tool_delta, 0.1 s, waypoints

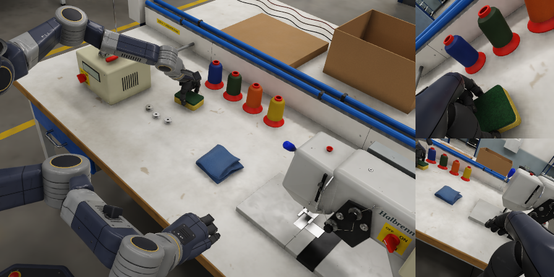R -14 705 475, -4 95 32, 70 -21 69, 96, tips 15 -12 123, 21 106 124, 4 106 125, -13 107 122, -28 104 102. L -17 871 1206, 0 100 0, -56 0 -83, 37, tips 15 -11 124, 15 -82 125, 6 -44 74, -10 -40 66, -21 -39 59. Camera 1745, 4 66 75, 100 -6 0

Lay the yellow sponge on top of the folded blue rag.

R500500500 L499500499500500501479t501488499i501512499m500500499r500500497l500500498
